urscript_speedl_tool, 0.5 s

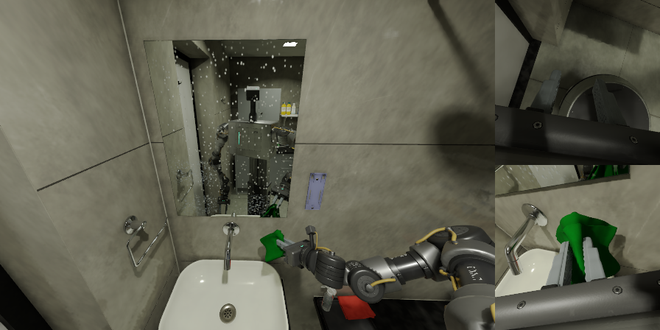R 136 525 490, -47 38 80, 88 14 45, 16. L -259 955 9, -4 85 53, 100 0 7, 44. Base. Head -24 22. Camera 1673, 0 37 93, 100 0 0

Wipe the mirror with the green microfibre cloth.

speedl(in_tool([0.146, -0.179, 0.061, 0.15, 0.13, -0.15]), a=5) # right
rq_move(234) # right
speedl(in_tool([0.000, 0.000, 0.000, 0.00, 0.00, 0.00]), a=5) # left
rq_move(153) # left
set_base([0.000, 0.000, 0.000])
set_head([0.00, 0.00])
